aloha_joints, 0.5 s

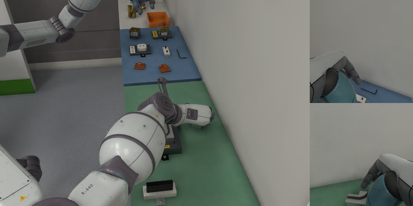R joints 124 68 -95 117 39 -49 118, 816 -262 40, 39 54 -74, 83 -56 2, 31, tips 21 22 153, 22 93 155, 9 55 93. L joints 101 41 -26 110 49 -102 71, 810 241 269, 24 -42 -87, -90 -44 -3, 34, tips 21 -21 153, 21 -95 154, 8 -55 93. Torso joints 280. Camera 392 -910 718, 29 72 -63, 93 -37 0
[1.757, 0.721, -0.449, 1.915, 0.863, -1.773, 1.245, 0.29, 0.021, -0.021, 0.153, 0.021, -0.095, 0.154, 0.008, -0.055, 0.093, 2.159, 1.183, -1.652, 2.044, 0.679, -0.861, 2.068, 0.26, 0.021, 0.022, 0.153, 0.022, 0.093, 0.155, 0.009, 0.055, 0.093, 0.280]

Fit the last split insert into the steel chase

[1.757, 0.721, -0.449, 1.915, 0.863, -1.773, 1.245, 0.29, 0.021, -0.020, 0.153, 0.022, -0.096, 0.154, 0.009, -0.055, 0.093, 2.152, 1.183, -1.652, 2.042, 0.671, -0.856, 2.072, 0.19, 0.021, 0.029, 0.153, 0.023, 0.085, 0.155, 0.009, 0.055, 0.092, 0.280]
